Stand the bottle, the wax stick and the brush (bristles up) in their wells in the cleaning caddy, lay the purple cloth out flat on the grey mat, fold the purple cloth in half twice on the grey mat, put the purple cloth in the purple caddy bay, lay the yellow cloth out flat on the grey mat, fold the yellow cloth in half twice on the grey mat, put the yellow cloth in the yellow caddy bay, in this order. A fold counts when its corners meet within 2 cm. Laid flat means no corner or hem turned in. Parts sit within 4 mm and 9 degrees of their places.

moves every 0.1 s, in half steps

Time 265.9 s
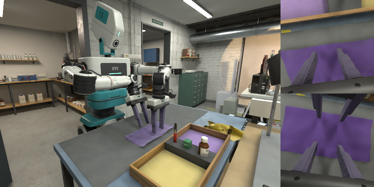C512 R507582430531591471431500428052e445517387 L524583414500600501431501428052e544509486

R502510501 L500508497
R500504500500500500500 L498504499
hold
hold
R499502502 L502504501
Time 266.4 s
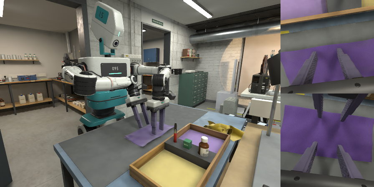C512 R508584430531591471431500428052e446517387 L524584414500600501431501428052e543510486

R499508502 L502508501
R499512502 L499510502
R499512502 L499510502
R499510502 L499510502
R502510501 L499510502
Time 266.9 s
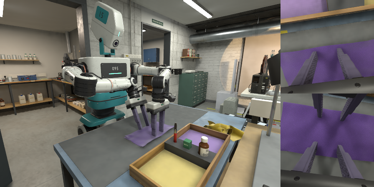C512 R507587431531591471431500428052e446519387 L523587414500600501431501428052e543511486

R502510501 L499510502
R500510500 L502510501
R498510499 L503510500
R498508499 L501508498
R500500500 L500498500
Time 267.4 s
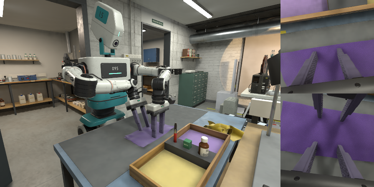C512 R507588431531590471431500428052e446520388 L524589414500600501431501428052e543512486

L500498500
hold
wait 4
R498502499 L500502500
R498504499 L500504500
L500506500
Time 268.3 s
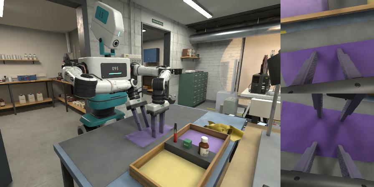C512 R507588431531590471431500428052e446520388 L524589414500600501431501428052e543513486

R500504500 L500508500
hold
L500508500500500500500
hold
hold
R501506498502500501497 L500506500500500500497
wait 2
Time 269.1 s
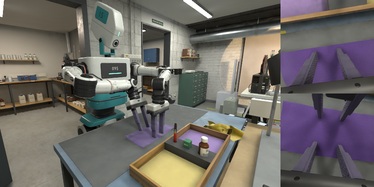C512 R508588431531591471431500428052e445520388 L524589414500600500431500428049e544513487

R498504499500500500508 L500506500500500500497
R498506499500500500497
L500506500502500501497
hold
R501506498500500500508 L500506500500500500497
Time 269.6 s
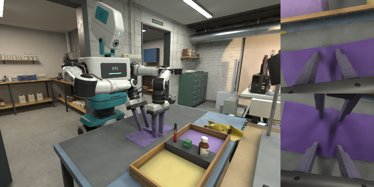C512 R507588430531590471431500428046e445520388 L524589414500600501431500428043e543513486

R500506500500500500497
L502508501500500500497
hold
L500506500500500500497
hold
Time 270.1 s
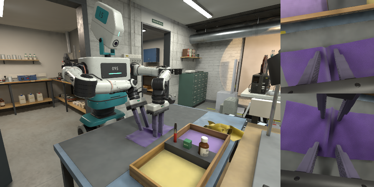C512 R508588431531590470431500428043e445520388 L524589414500600500431500428035e544513487

R500506500502500501497 L500506500500500500497
hold
R501506498502500501497 L500506503502500501497
hold
R500506500500500500497 L500508500500500500497
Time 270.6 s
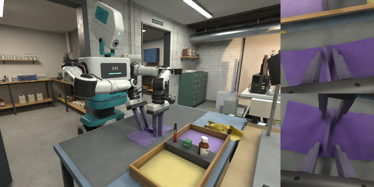C512 R508588430531591471431501428038e445520388 L524589414500600500431500428029e544513487

hold
R500506500500500500497 L500506500500500500497
hold
R500506500502500501497 L502506501502500501497
hold
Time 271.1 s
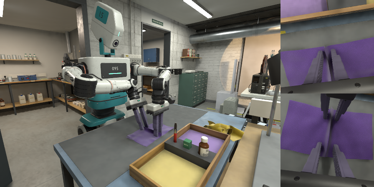C512 R508588430531590471431501428030e445520388 L524589414500600500431500428021e544513486

R500506500500500500497 L500506500500500500497
hold
R500506500502500501497 L502508501500500500497
hold
R500506500500500500497 L500506500500500500497
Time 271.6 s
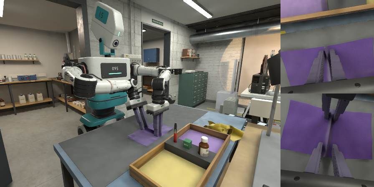C512 R508588430531591471430501428025e445520388 L524589414500600500431500428015e544513487

hold
R500506500502500501497 L500508500500500500497
hold
R500508500500500500497 L500506500502500501497
hold
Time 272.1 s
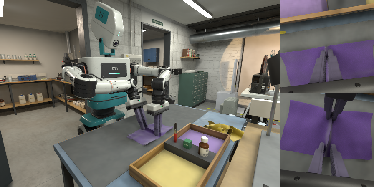C512 R508588430531590471430501428017e445520388 L524589414500600500431500428006e544513486

R500506500502500501497 L500506503500500500497
hold
R500506500500500500497 L502508501
hold
R500506500502500501497 L502506501
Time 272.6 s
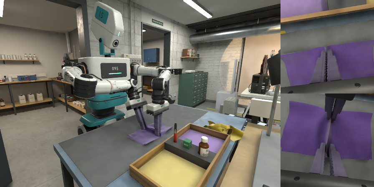C512 R507588430531590470430501428012e445520388 L523589414500600500431500428003e544513487

L502506501500500500508
R500506500499500502497
hold
hold
R500508500502500501500 L500508500503500500508
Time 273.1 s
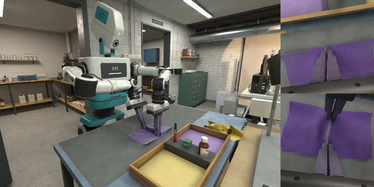C512 R508588430531590470430500428002e446520388 L523589414500600500431500428004e544513487

hold
R500506500502500501496 L502506501500500500508
hold
hold
R500506500500500500508
